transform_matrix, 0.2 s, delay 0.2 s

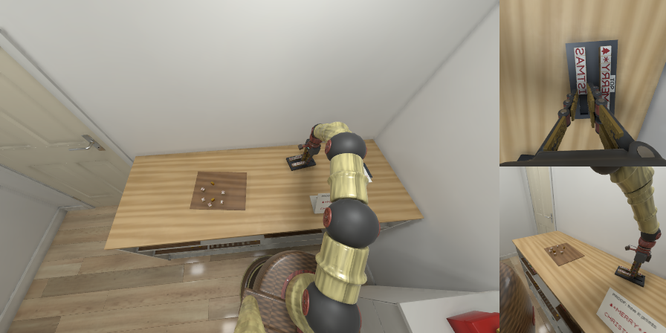R 782 22 894, 0 0 -100, 87 49 0, 19. Base. Camera 51 210 1833, 53 14 -84, 26 -96 0
matrix: -0.486 0.874 -0.002 0.782 0.874 0.486 -0.001 0.022 0.000 -0.002 -1.000 0.894; gripper: 0.019
base: 0.000 0.000 0.000

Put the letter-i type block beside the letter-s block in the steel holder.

matrix: -0.486 0.874 -0.002 0.782 0.874 0.486 0.001 0.022 0.002 -0.001 -1.000 0.894; gripper: 0.034
